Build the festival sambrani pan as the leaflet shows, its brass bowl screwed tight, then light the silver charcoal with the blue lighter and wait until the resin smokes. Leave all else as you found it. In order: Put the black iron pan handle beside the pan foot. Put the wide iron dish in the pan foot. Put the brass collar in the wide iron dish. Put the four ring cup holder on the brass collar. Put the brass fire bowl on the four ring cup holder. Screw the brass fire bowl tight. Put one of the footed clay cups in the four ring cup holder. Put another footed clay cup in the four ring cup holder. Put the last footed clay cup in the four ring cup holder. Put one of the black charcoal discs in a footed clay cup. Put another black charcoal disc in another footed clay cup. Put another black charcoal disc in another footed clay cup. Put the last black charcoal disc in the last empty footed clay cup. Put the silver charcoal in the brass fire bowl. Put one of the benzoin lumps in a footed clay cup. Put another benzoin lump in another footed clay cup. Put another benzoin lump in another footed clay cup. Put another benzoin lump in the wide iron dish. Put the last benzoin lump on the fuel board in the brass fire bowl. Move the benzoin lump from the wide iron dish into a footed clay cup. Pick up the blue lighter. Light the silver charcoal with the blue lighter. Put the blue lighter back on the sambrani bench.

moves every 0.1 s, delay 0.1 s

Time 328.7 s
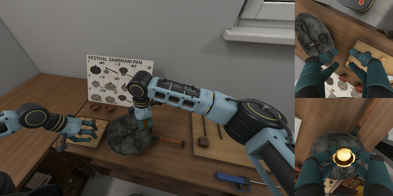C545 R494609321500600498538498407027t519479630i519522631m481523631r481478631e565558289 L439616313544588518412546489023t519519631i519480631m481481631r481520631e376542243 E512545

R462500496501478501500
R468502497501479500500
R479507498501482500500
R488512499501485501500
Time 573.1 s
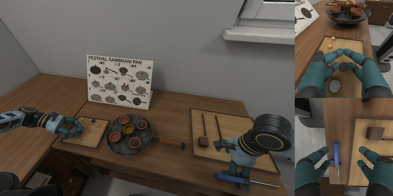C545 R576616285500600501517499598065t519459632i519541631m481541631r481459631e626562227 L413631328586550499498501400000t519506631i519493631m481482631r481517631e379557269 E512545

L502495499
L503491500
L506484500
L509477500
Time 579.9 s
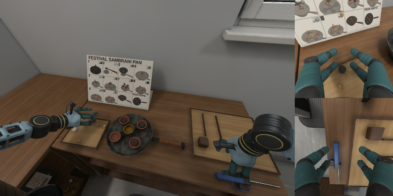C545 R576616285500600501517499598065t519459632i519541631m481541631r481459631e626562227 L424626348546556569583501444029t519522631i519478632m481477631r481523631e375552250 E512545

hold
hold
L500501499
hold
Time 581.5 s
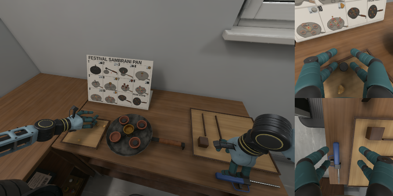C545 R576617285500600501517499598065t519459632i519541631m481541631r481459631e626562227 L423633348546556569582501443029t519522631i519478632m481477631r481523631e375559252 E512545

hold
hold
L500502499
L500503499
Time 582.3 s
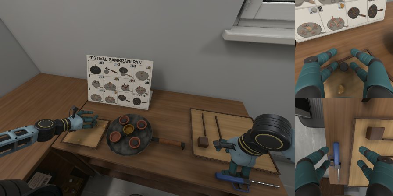C545 R576617286500600501517499598065t519459632i519541631m481541631r481459631e626562228 L423633349546556569582502443029t519522631i519478632m481478631r481523631e375559252 E512545

hold
hold
Lt500498500i500502500m500502500r500498500
L500500499499499499500t500494500i500506500m500506500r500495500
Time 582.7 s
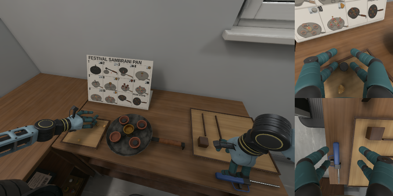C545 R576617286500600501517499598065t519459632i519541631m481541631r481459631e626562227 L423633349546556569582502443028t519522631i519478632m481478631r481523631e375559252 E512545

L501499499r500495500
L501499499t500494500i500506500m500506500r500495500
Lt500494500i500506500m500507500r500495500
Lt500494500i500506500m500506500r500495500
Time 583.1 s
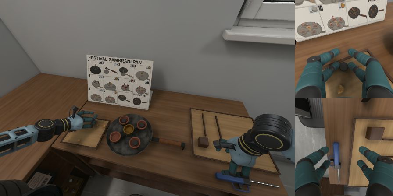C545 R576617286500600501517499598065t519459632i519541631m481541631r481459631e626562227 L423633348546556569583501444016t519515631i519484632m481483632r481517631e375558252 E512545

Lt500494500i500506500m500501500r500499500
Lt500494500i500506500m500501499
Lt500494500i500506500
Li500506499
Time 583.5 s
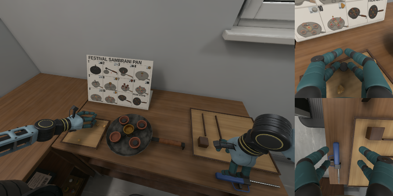C545 R576616285500600501517499598065t519459632i519541631m481541631r481459631e626562227 L423633348546556569583501444001t519508632i519491632m481484632r481517632e375558252 E512545

L500500499t500498498i500504498m500507498r500494498
Lt500498498i500504497m500508498r500493498
Lt500496498i500505498m500509498r500492498
Li500505498
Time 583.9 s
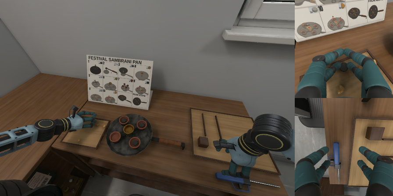C545 R576616285500600501517499598065t519459632i519541631m481541631r481459631e626562227 L423633348546556569583501444000t519506631i519493631m481486631r481515631e375558252 E512545

hold
Lt500497499
hold
Lr500497499
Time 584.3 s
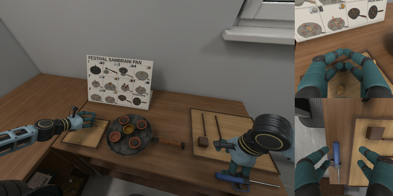C545 R576617286500600501517499598065t519459632i519541631m481541631r481459631e626562227 L423632349546556569583501444000t519506631i519493631m481491630r481511630e375558252 E512545

L500500499
hold
hold
L500499499
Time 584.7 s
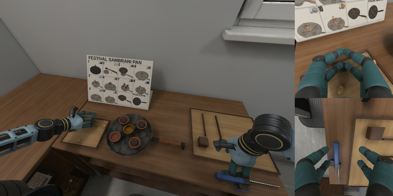C545 R576617286500600501517499598065t519459632i519541631m481541631r481459631e626562227 L423632349546556569583501444000t519506631i519493631m481491630r481510630e375558252 E512545

hold
hold
hold
hold
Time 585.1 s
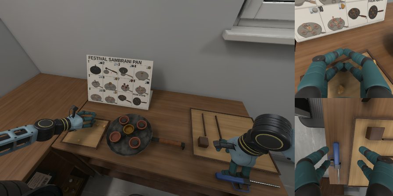C545 R576616285500600501517499598065t519459632i519541631m481541631r481459631e626562227 L423632348546556569583501444000t519506631i519493631m481491630r481510630e375558252 E512545

L500499499500499500500t500499499i500503499m500500499r500500499
L500498499501497500500t500507500i500495500m500494500r500505501
L500497498501495499500t500514500i500487500m500488501r500511501
L500496498501493499500t500515500i500485500m500487501r500512501
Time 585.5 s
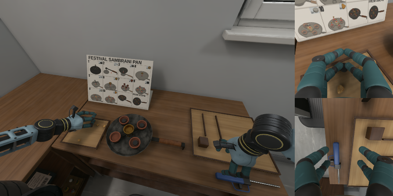C545 R576616285500600501517499598065t519459632i519541631m481541631r481459631e626562227 L423632348544556570584501446007t519512631i519489631m481487630r481514630e375558251 E512545

L500497499501493499500i500489500m500491501r500509501
L500499499501494500500
L501500499501495500500
hold
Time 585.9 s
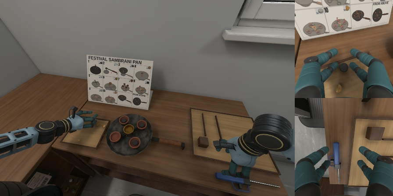C545 R576616286500600501517499598065t519459632i519541631m481541631r481459631e626562227 L423632348539555574588501453028t519522631i519478631m481478631r481522631e375557251 E512545

hold
L500499500500499500500
hold
hold
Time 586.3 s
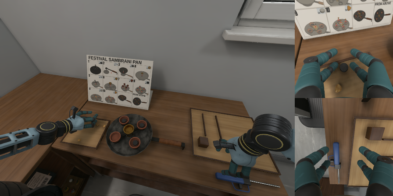C545 R576616285500600501517499598065t519459632i519541631m481541631r481459631e626562227 L423632348538555574589501454028t519522631i519478631m481478631r481522631e375557251 E512545

L500500499
hold
hold
hold
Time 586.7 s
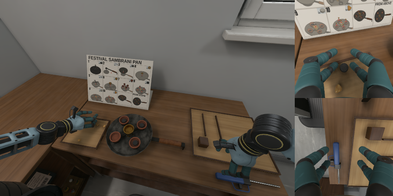C545 R576616285500600501517499598065t519459632i519541631m481541631r481459631e626562227 L423632348538555574589501454028t519522631i519478631m481478631r481522631e375557251 E512545

L500501498
L501502498
L501502498
L500501499
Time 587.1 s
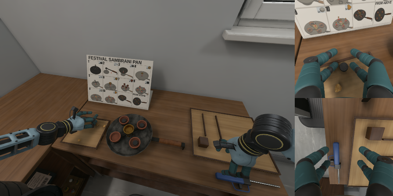C545 R576616285500600501517499598065t519459632i519541631m481541631r481459631e626562227 L423632348538555574589501454028t519522631i519478631m481478631r481522631e375558251 E512545

hold
L500500499
hold
hold
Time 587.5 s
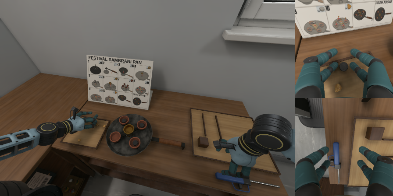C545 R576616285500600501517499598065t519459632i519541631m481541631r481459631e626562227 L423633348538555574589501454028t519522631i519478631m481478631r481522631e375558251 E512545

hold
L500500499
L500501499
L500502499
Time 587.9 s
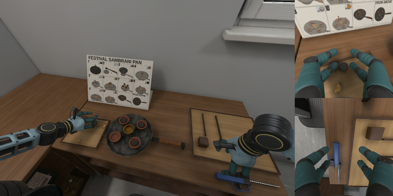C545 R576616285500600501517499598065t519459632i519541631m481541631r481459631e626562227 L423633348538555574589501454028t519522631i519478631m481478631r481522631e375558251 E512545

L500502499
L500502499
L500503499
L500503499
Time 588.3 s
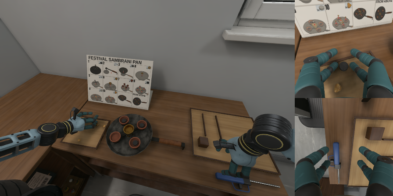C545 R576616285500600501517499598065t519459632i519541631m481541631r481459631e626562227 L423634348538555574589501454028t519522631i519478631m481478631r481522631e375559251 E512545

L500499499
hold
Lm500499500
hold
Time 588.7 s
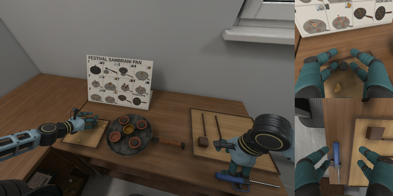C545 R576617286500600501517499598065t519459632i519541631m481541631r481459631e626562227 L423634348538555574589501454028t519522631i519478631m481478631r481522631e375559251 E512545

hold
hold
Lt500496500i500505500m500505500r500495500
hold
